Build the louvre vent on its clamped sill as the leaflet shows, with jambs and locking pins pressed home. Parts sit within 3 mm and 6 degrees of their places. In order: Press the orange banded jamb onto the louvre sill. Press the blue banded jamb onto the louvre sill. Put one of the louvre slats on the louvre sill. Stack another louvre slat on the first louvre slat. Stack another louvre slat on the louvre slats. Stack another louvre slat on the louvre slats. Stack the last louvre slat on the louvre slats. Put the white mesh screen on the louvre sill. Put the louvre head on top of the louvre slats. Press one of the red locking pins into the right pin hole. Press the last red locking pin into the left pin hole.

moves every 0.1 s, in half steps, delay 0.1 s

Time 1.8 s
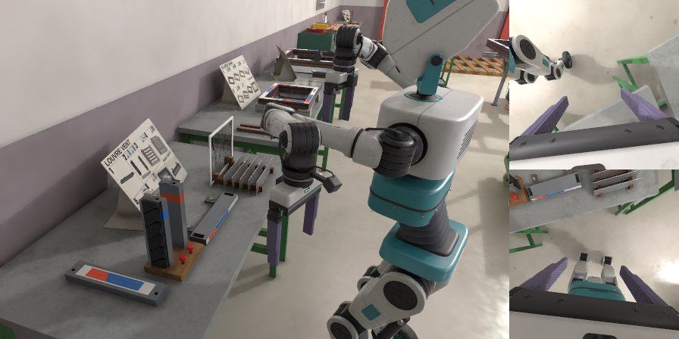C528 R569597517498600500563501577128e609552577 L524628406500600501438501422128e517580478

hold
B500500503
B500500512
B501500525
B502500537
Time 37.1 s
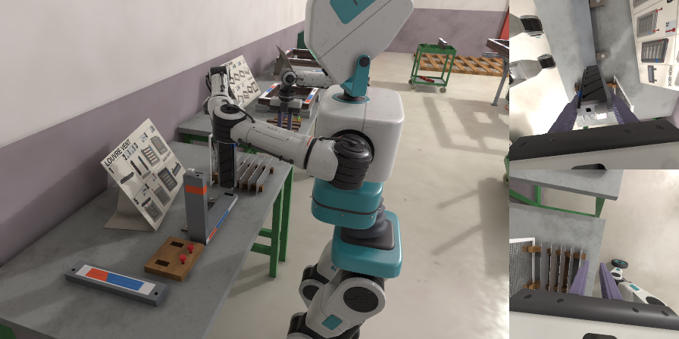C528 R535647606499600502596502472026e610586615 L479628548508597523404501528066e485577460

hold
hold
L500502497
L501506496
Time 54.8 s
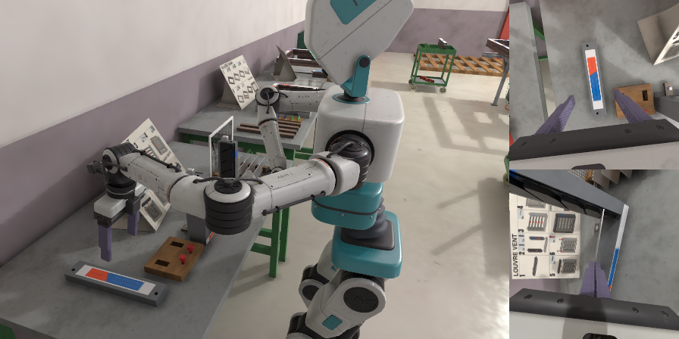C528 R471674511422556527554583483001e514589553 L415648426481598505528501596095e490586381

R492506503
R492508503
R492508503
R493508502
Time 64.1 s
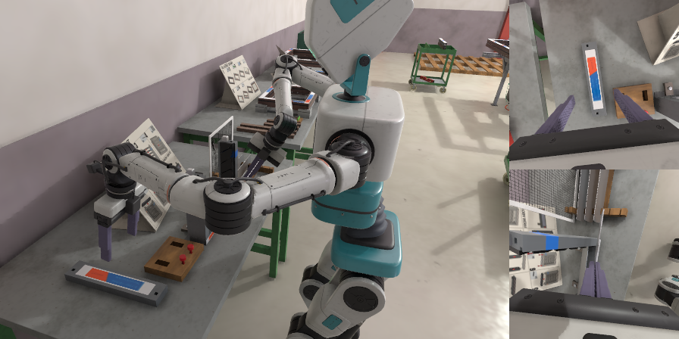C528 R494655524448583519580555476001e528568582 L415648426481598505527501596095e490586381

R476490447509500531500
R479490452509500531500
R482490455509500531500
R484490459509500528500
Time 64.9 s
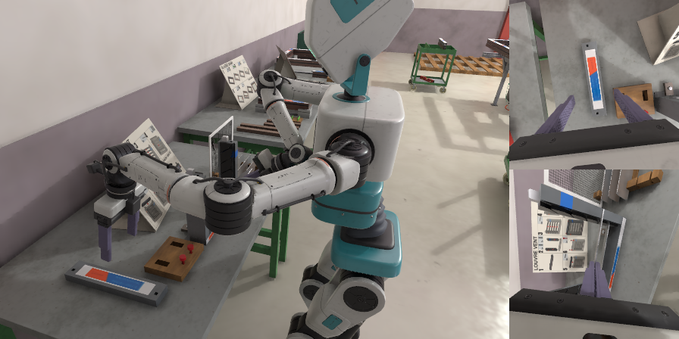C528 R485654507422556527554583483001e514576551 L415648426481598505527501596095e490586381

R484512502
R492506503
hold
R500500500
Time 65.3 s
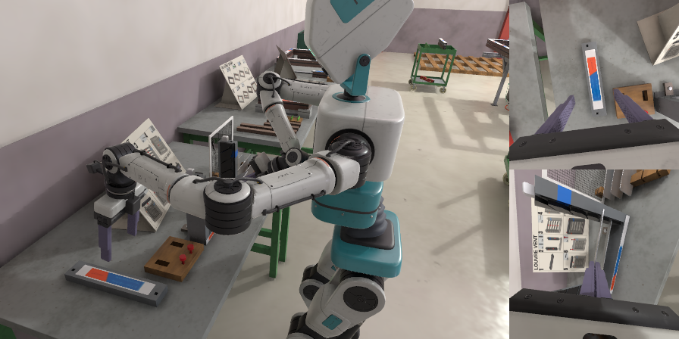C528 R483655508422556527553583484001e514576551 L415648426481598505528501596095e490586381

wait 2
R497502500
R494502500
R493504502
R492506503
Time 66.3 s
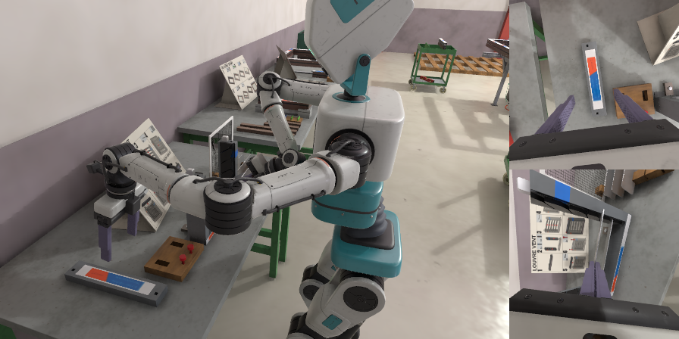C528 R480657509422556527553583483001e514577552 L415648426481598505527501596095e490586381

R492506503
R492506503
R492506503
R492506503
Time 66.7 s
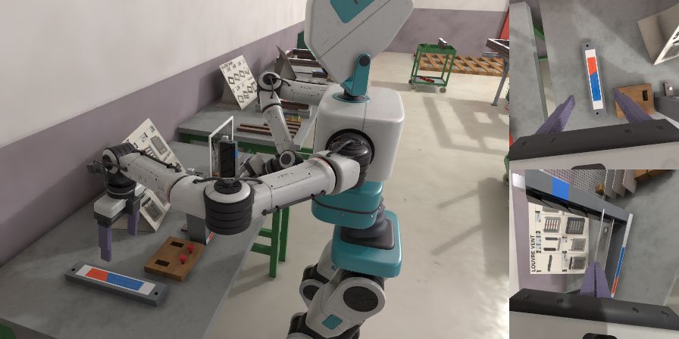C528 R478658509422556527553583483001e514577553 L415648426481598505527501596095e490586381

R490506502
R490506502
R492506503
R493506502
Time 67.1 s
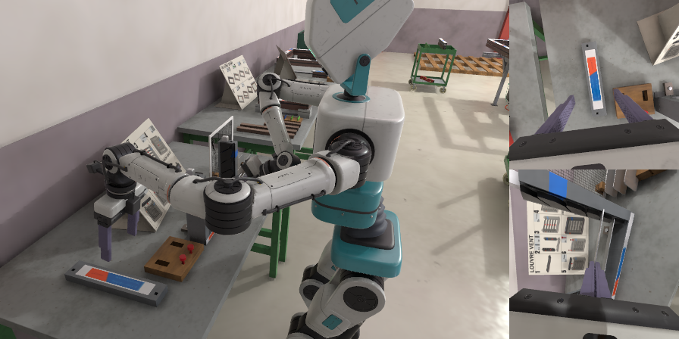C528 R476660510422556527553583484001e514578553 L415648426481598505528501596095e490586381

R493506502
R492506503
R490506504
R490506504
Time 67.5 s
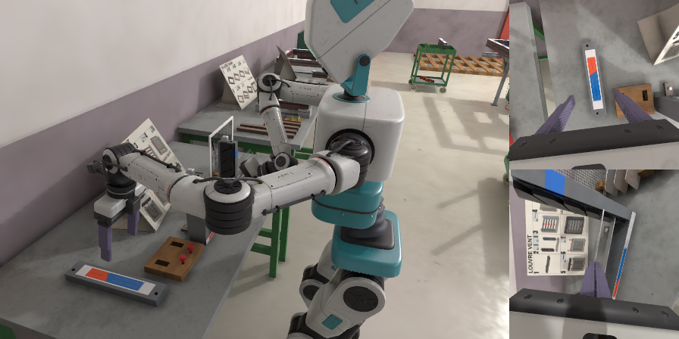C528 R475661510422556527553583484001e514578554 L415648426481598505528501596095e490586381

R492504503
R492504503
R492506503
R492506503
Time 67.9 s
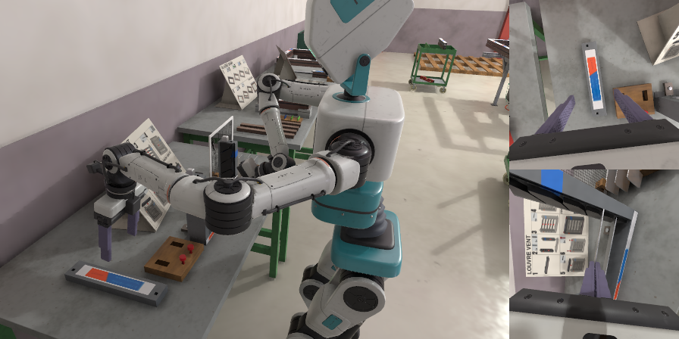C528 R472662511422556527553583484001e514579555 L415648426481598505528501596095e490586381

R492506503
R492506503
R493506502
R493506502
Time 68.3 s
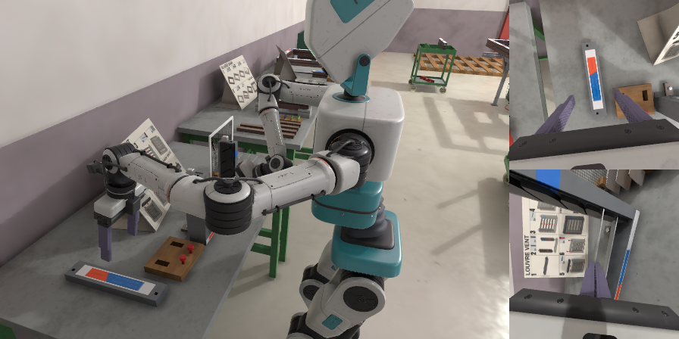C528 R471664512422556527553583484001e514580555 L415648426481598505528501596095e490586381

R490506502
R490506502
R493506502
R494506500
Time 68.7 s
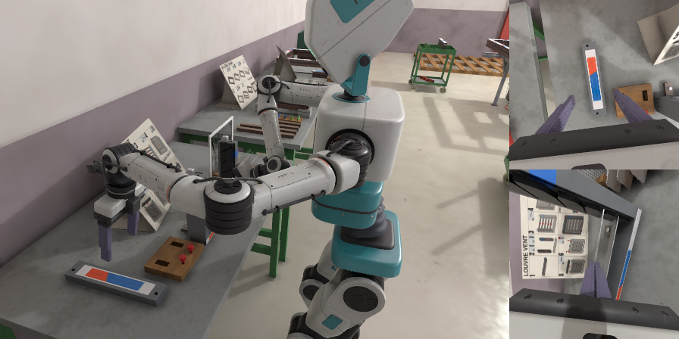C528 R469665512422556527554583483001e514580555 L415648426481598505528501596095e490586381

R494504500e498498493
R494502500
R497502500
R497502500
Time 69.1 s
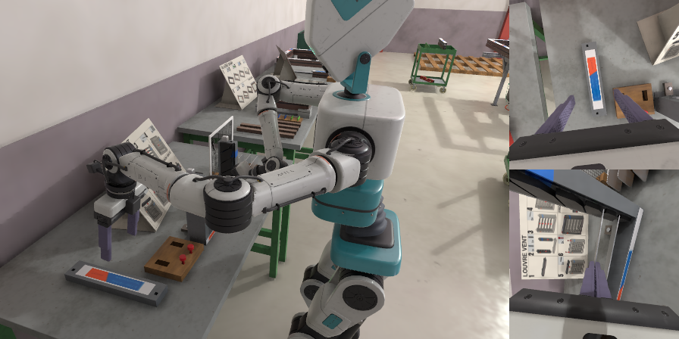C528 R468666512421556527553583484001e514580555 L415648426481598505528501596095e490585381

hold
R497500500
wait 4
R497502500500500500518
hold
hold
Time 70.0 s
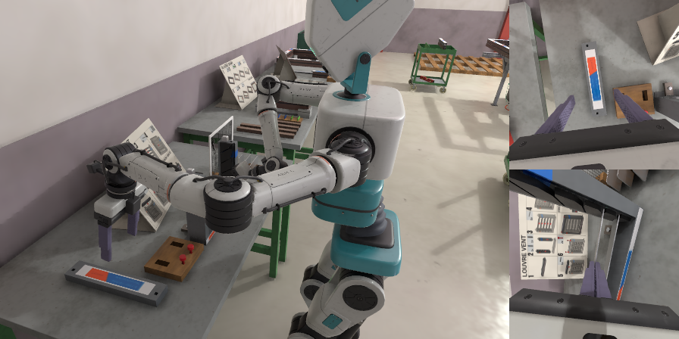C528 R468666512422556527554583483001e514580555 L415648426481598505528501596095e490585381

hold
hold
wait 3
R511492497
R524484492
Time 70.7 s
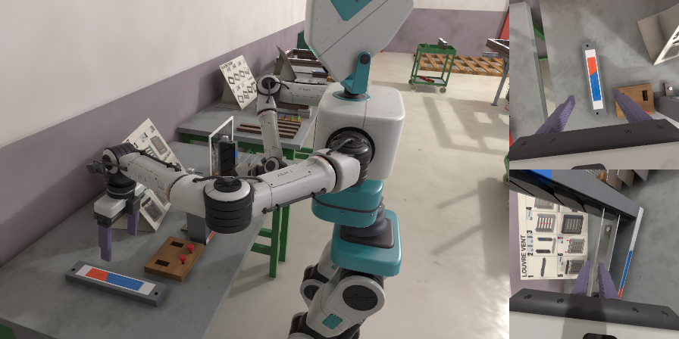C528 R468666512422556527554583483019e514580555 L415648426481598505527501596095e490585381

R535474489
R544468489501502499500
R552470500498502490500
R557478516494500480500
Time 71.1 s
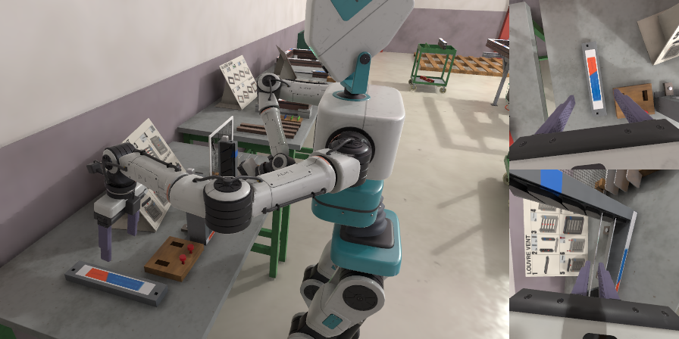C528 R476660510423557527555582483019e514577555 L415648426481598505528501596095e490585381

R549490533491500475500
R542500543491500469500
R539504546489500468500
R539504546489500468500
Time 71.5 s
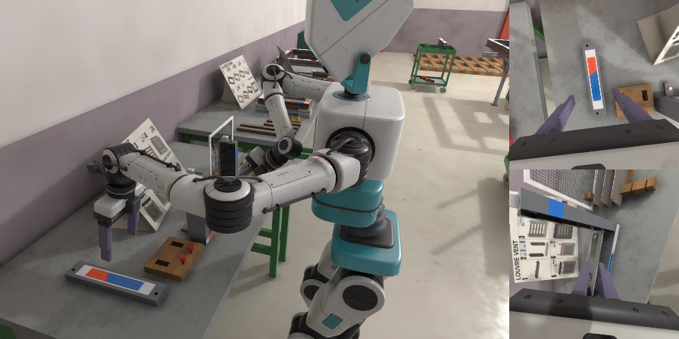C528 R487658518436573523570568479019e521570572 L415648426481598505528501596095e490585381

R541504550489502468500
R542504557489502468500e562474582
R542504566489500468500
R542504574489500468500
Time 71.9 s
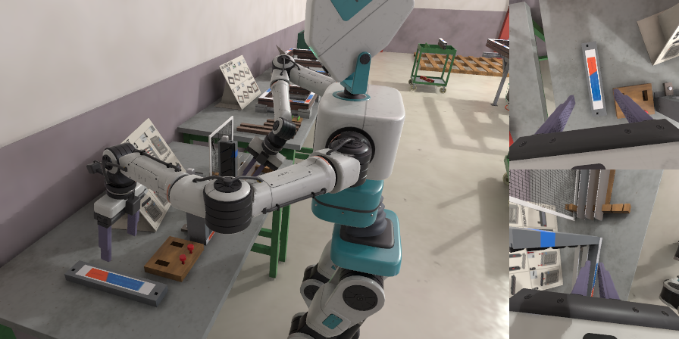C528 R495659530455588516584547473019e535565590 L415648426481598505528501596095e490585381

R543504580491500469500
R541502584492500470500
R538504587492500473500e590502556
R531506589492500476500
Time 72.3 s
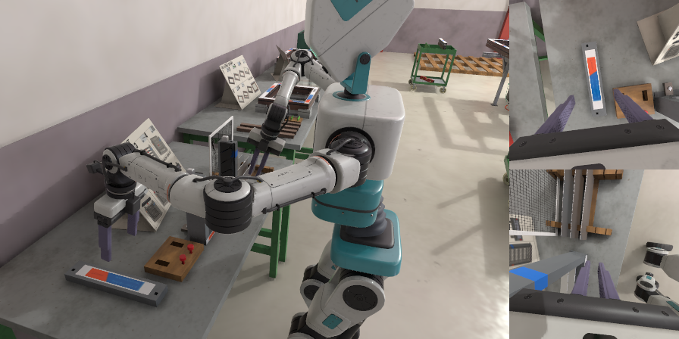C528 R505660547476597509592525471019e555565606 L415648426481598505528501596095e490585381

R519506590494500480500e574526541
R507508593497500486500
R496510596500500492500
R488510594500500494500
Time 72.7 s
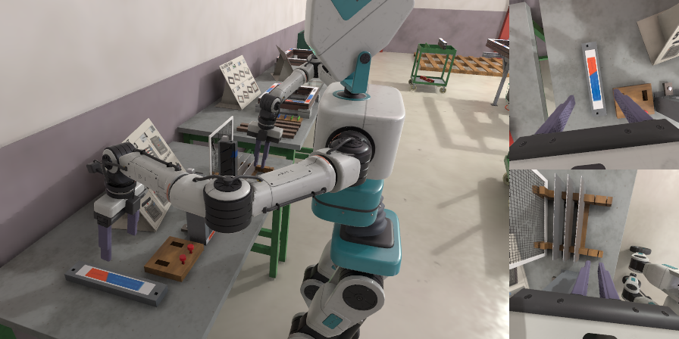C528 R508661567489599505595512470019e570571613 L415648426481598505528501596095e490585381

R479512588500500492500
R470516580498500490500
R460526562498500490500
R460538542498500490500
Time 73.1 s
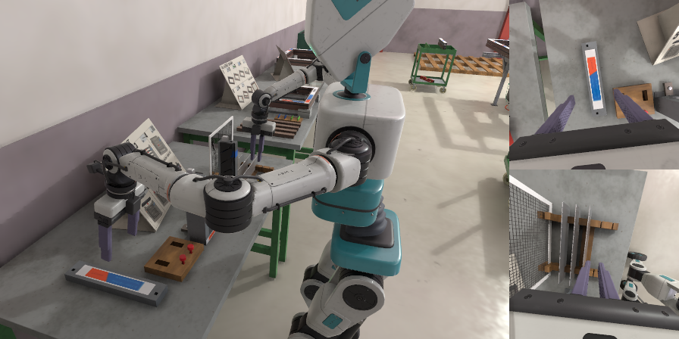C528 R502664585495600503595505470019e569573614 L415648426481598505528501596095e490585381

R474548522
R489554509
R497548503
R500538500
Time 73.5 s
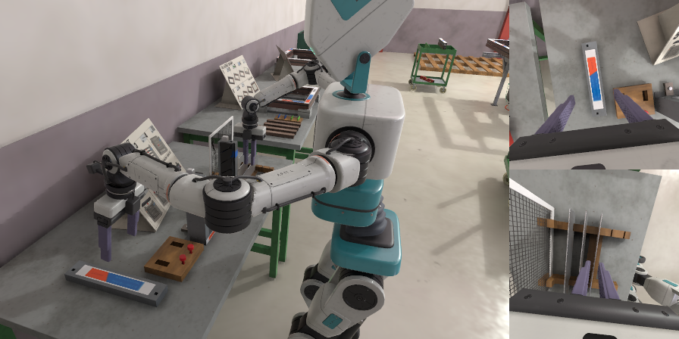C528 R498675590499600502595501470019e562578612 L415648426481598505527501596095e490585381

R500528500
R500520500500500500500
R500510500
hold
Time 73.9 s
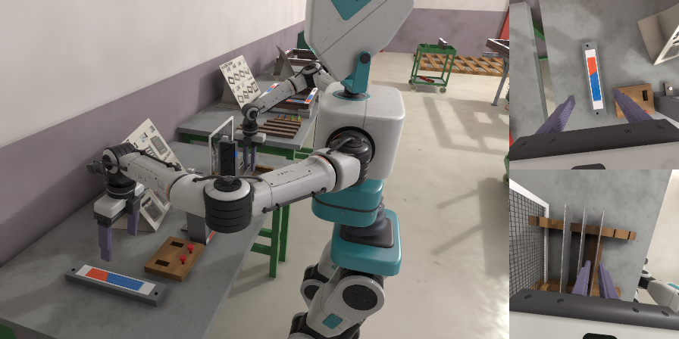C528 R498681590499600502595502470019e561580612 L415648426481598505527501596095e490585381

hold
hold
R500500500500500500481
hold
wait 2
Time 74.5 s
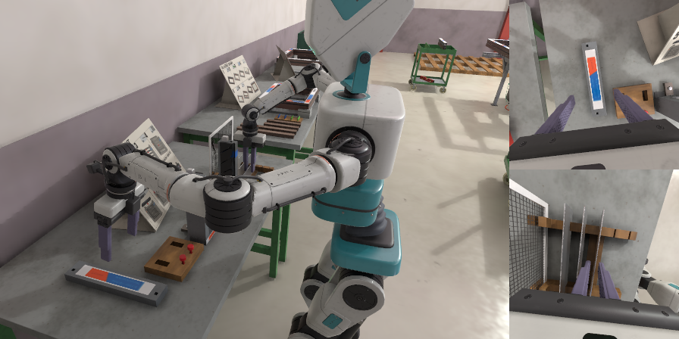C528 R498681590499600502595502470019e561580612 L415648426481598505528501596095e490585381

hold
hold
hold
hold
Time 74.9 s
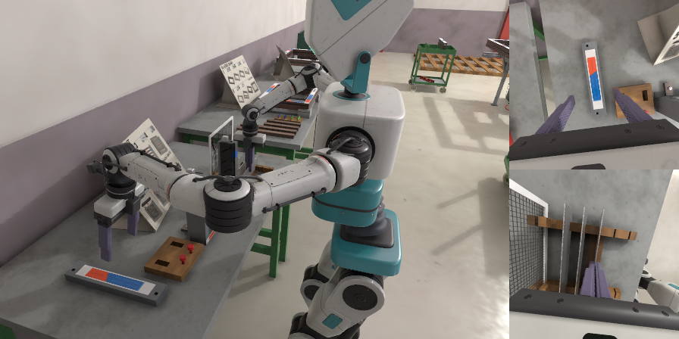C528 R498681590499600502595502470001e561580612 L415648426481598505528501596095e490585381

R499492501
R500484500
R499476499
R499468499
R501460499
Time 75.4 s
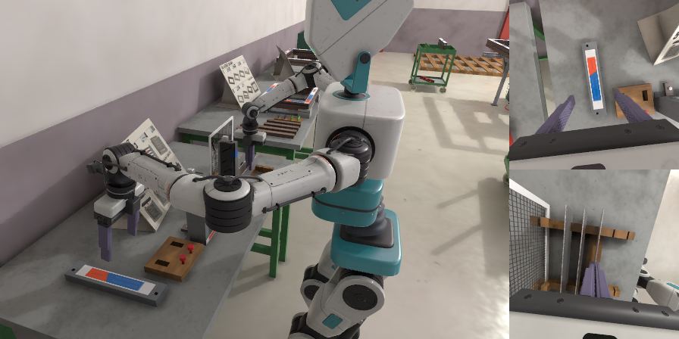C528 R498677590499600502595502470001e563578612 L415648426481598505528501596095e490585381

R507454493
R518454481
R529458467e521478504
R537464453
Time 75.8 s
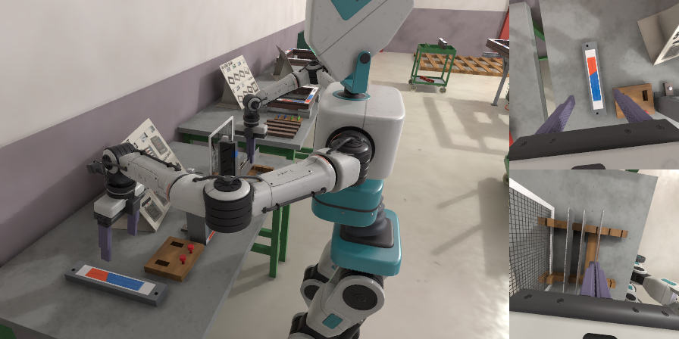C528 R500668588499600502595502470001e566575613 L415648426481598505528501596095e490585381

R540468444501500501500
R530474432501500504500
R518478423502500507500
R507480421503500508500e473480488
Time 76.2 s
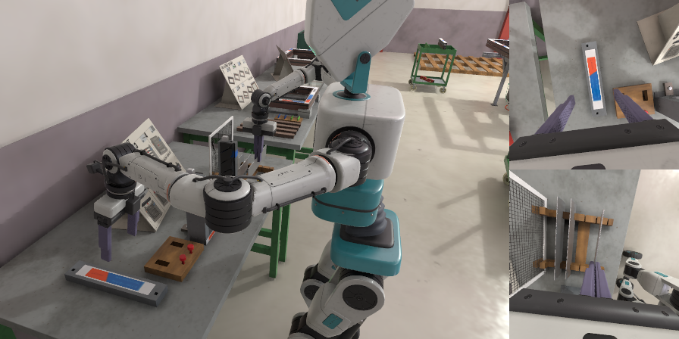C528 R508661573496600503595505470001e569571613 L415648426481598505527501596095e490585381

R500480422502500510500
R494482422503500511500
R487480421505500515500
R482478421505500518500e443472467
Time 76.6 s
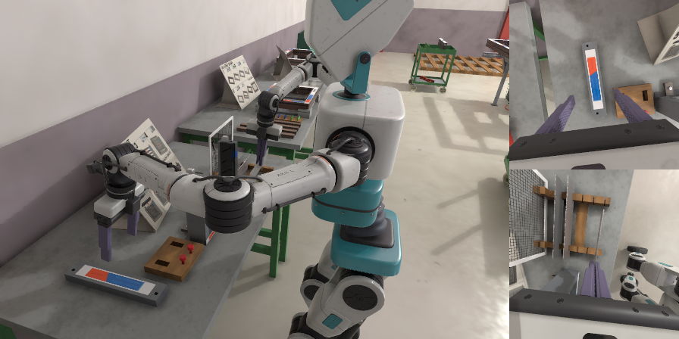C528 R507657556487599507594514470001e559567609 L415648426481598505527501596095e490585381

R476476424505500521500
R470474427508500524500
R466472429508498527500
R463472431509498528500e435474438
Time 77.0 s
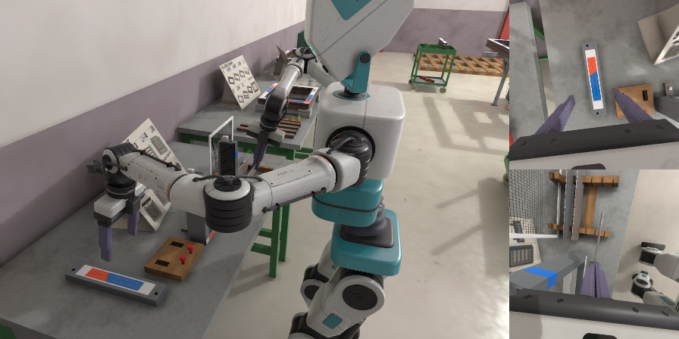C528 R502651540471595512590532471001e545561598 L415648426481598505527501596095e490585381

R465476433509500528500
R468478436508500530500
R472480443509500531500
R478484448509500531500
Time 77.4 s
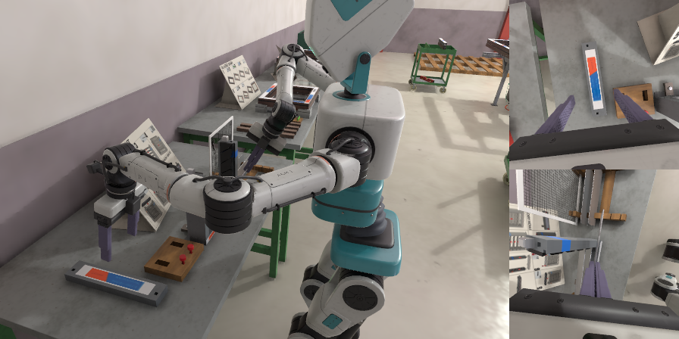C528 R494646526451585518581553475001e531557582 L415648426481598505527501596095e490585381

R481484448509500531500e452494412
R481486451509500528500
R482488452509500528500
R485490458508500527500
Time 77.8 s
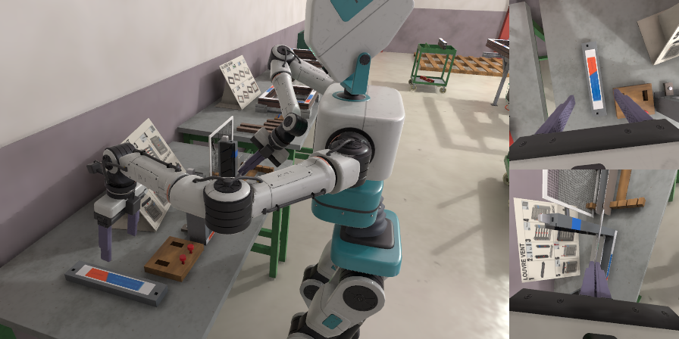C528 R490643514433571524567571479001e521557562 L415648426481598505527501596095e490585381

R485492464508498524500
R481498476506498520500
R477504486504500513500
R479510496
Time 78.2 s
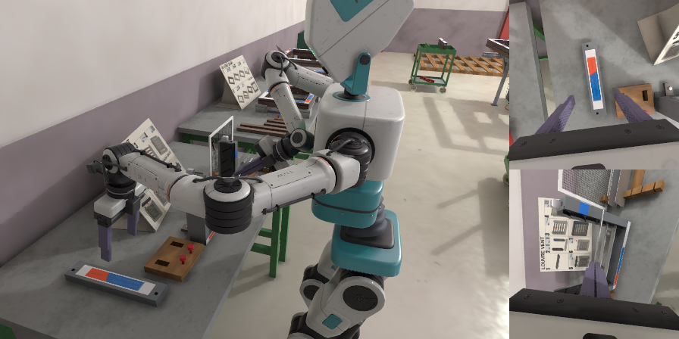C528 R486642508422557527555582483001e517560549 L415648426481598505527501596095e490585381

R483510503
R492506506
hold
hold
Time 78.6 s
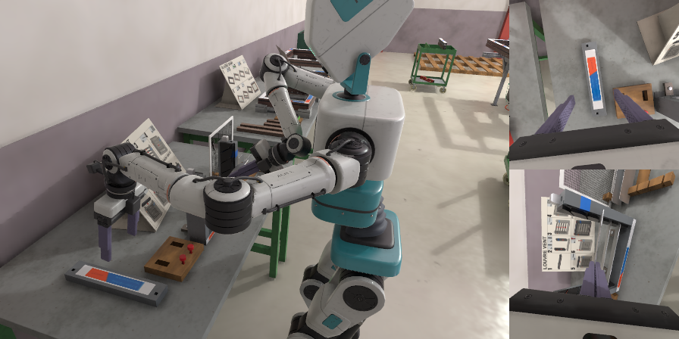C528 R483644508422556527554583484001e517561550 L415648426481598505528501596095e490585381

R499500499
R496502499
R493504502
R492504503
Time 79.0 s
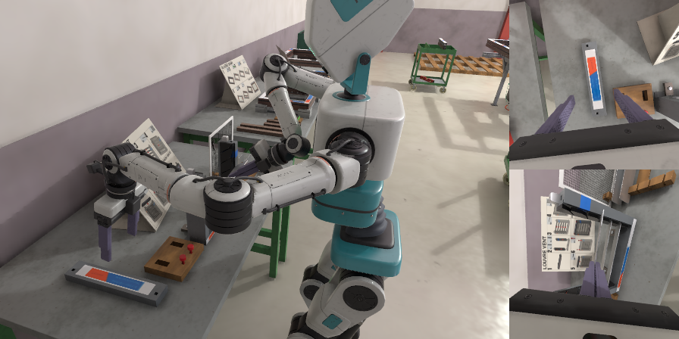C528 R483644508422556527554583484001e517561550 L415648426481598505528501596095e490585381

R492504503
R492506503
R492506503
R492506503
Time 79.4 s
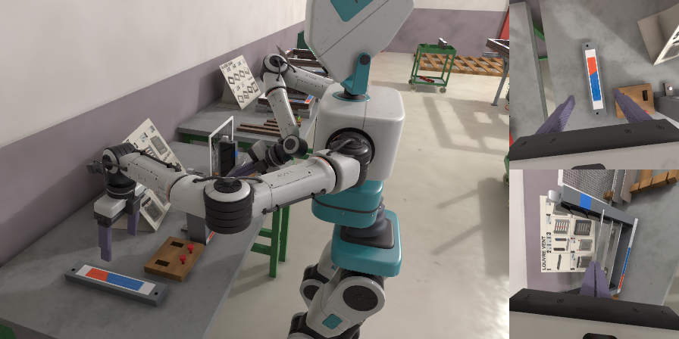C528 R480645509422556527554583484001e517562551 L415648426481598505527501596095e490585381

R492506503
R492506503
R492506503
R492506503
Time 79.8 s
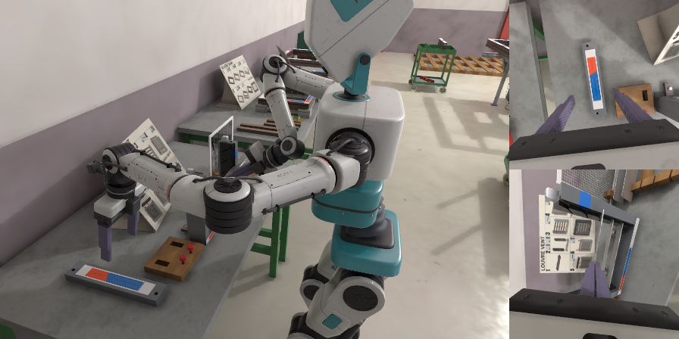C528 R479647509422556527554583484001e517562551 L415648426481598505527501596095e490585381

R493506502
R492506503
R492506503
R492506503
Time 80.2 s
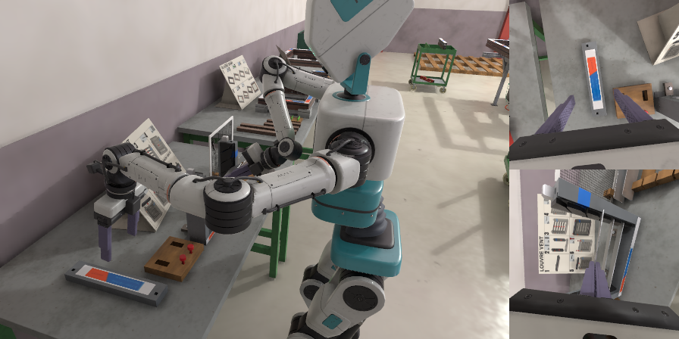C528 R477648510422556527554583484001e517563552 L415648426481598505527501596095e490585381

R492506503
R492506503
R492508503
R492506503
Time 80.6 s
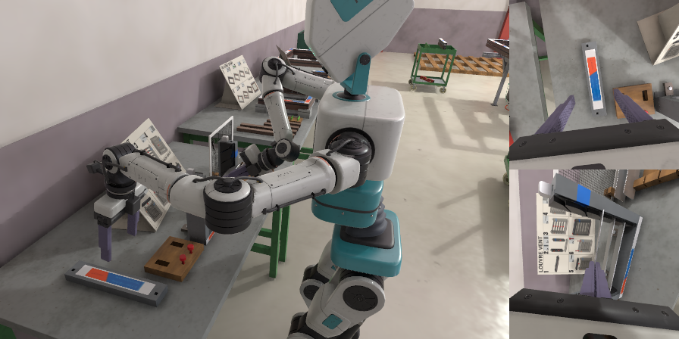C528 R475650510422556527554583484001e516564552 L415648426481598505528501596095e490585381

R492504503
R492504503
R492506503e499498496
R492506503
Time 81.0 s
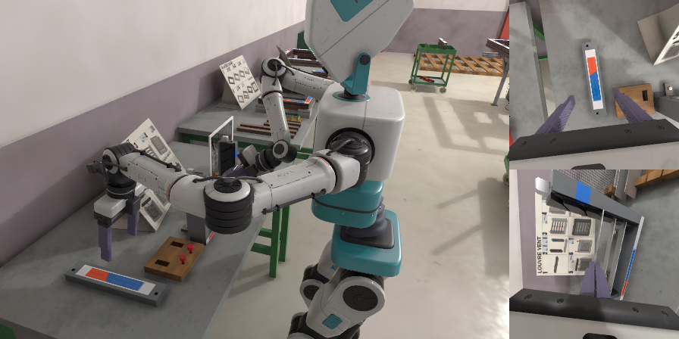C528 R473651511422556527554583484001e516565553 L415648426481598505528501596095e490585381

R492506503
R492508503
R492506503
R492506503
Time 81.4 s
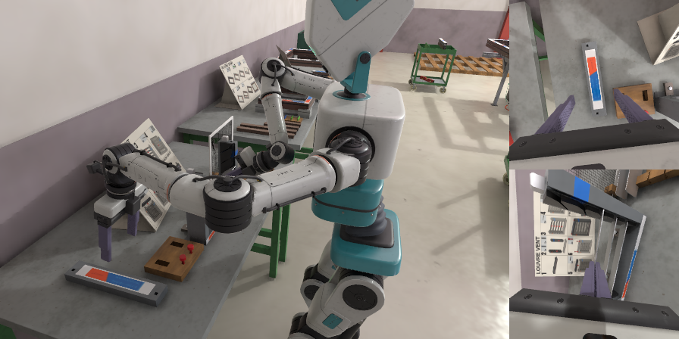C528 R471653512422556527554583484001e516565552 L415648426481598505528501596095e490585381

R493506502
R493506502
R493506502
R494504503
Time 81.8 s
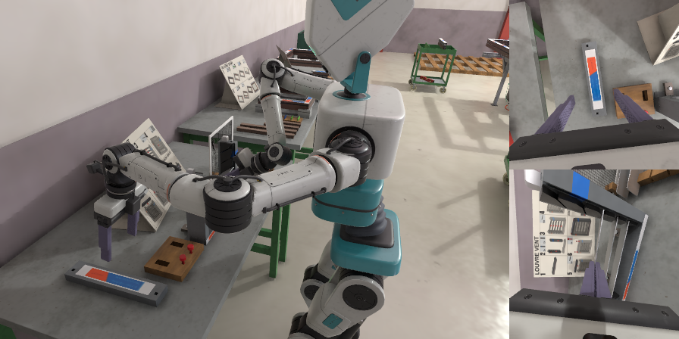C528 R469654512422556527554583484001e516566553 L415648426481598505528501596095e490585381

R494504503
R494504500
R494502500
R497502500
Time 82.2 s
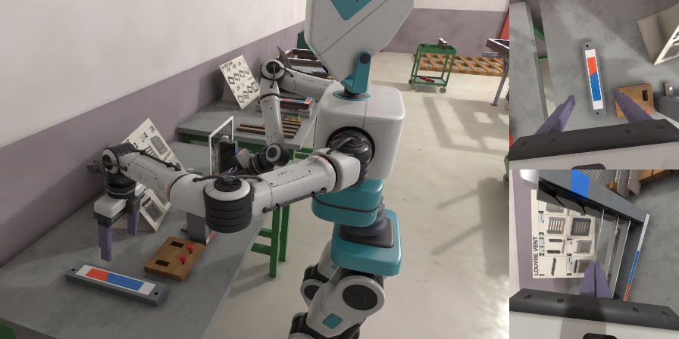C528 R468655513422556527554583484001e516567553 L415648426481598505528501596095e490585381

R497502500
R497502500
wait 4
R500500500500500500500
hold
hold
hold
R500500500500500500518
hold
